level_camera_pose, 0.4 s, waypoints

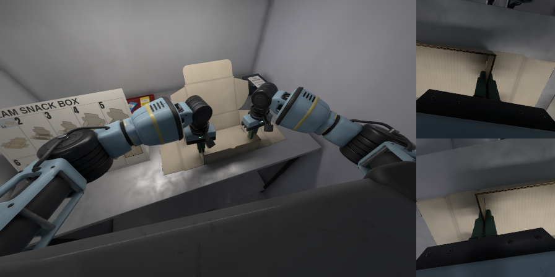R 200 499 394, 3 100 -6, -92 0 -39, 2. L -29 500 320, 1 100 -7, -97 0 -22, 2. Base. Head -11 53. Camera 544, 0 80 60, 100 0 0
R550625349503600494408500461002 L493625330501600493403500478002 B500500500 E500500

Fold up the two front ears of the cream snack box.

R559624348494600506403493523024 L486624324502600508436507424024
